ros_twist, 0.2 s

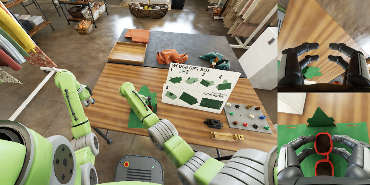R 475 -37 19, -1 -56 -83, -100 1 0, 36, tips 18 -26 131, 18 26 131, -18 27 130, -18 -27 130. L 468 353 118, 22 -3 -98, 84 52 17, 22, tips 18 19 130, 18 -19 130, -18 -19 131, -18 19 130. Base. Camera 105 7 740, 57 4 -82, 7 -100 0

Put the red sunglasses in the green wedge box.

right_twist: {linear: {x: 0.000, y: 0.002, z: 0.002}, angular: {x: 0.00, y: 0.00, z: 0.00}}
right_gripper: {position: 0.038}
right_thumb: {thumb_x: 0.000, thumb_y: -0.007, thumb_z: 0.000}
right_index: {index_x: 0.000, index_y: 0.009, index_z: 0.000}
right_middle: {middle_x: 0.000, middle_y: 0.007, middle_z: 0.002}
right_ring: {ring_x: 0.000, ring_y: -0.007, ring_z: 0.000}
left_twist: {linear: {x: 0.000, y: 0.000, z: 0.000}, angular: {x: 0.00, y: 0.00, z: 0.00}}
left_gripper: {position: 0.023}
left_thumb: {thumb_x: 0.000, thumb_y: 0.000, thumb_z: 0.000}
left_index: {index_x: 0.000, index_y: 0.000, index_z: 0.000}
left_middle: {middle_x: 0.000, middle_y: 0.000, middle_z: 0.000}
left_ring: {ring_x: 0.000, ring_y: 0.000, ring_z: 0.000}
cmd_vel: {linear: {x: 0.000, y: 0.000}, angular: {z: 0.00}}
